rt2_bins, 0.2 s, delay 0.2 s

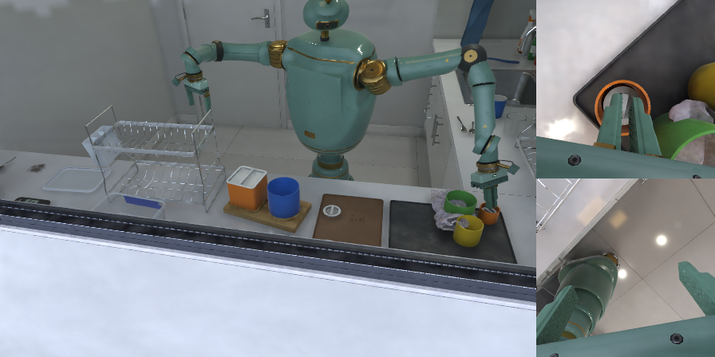R 419 -386 261, 0 0 -100, 0 -100 0, 110. L 68 732 71, 16 35 -92, 91 -42 0, 9. Base. Camera 1330 998 994, -55 -60 -57, -70 71 -7

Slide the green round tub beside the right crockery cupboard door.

0 128 128 128 128 128 128 0 128 128 130 128 128 128 233 128 128 128
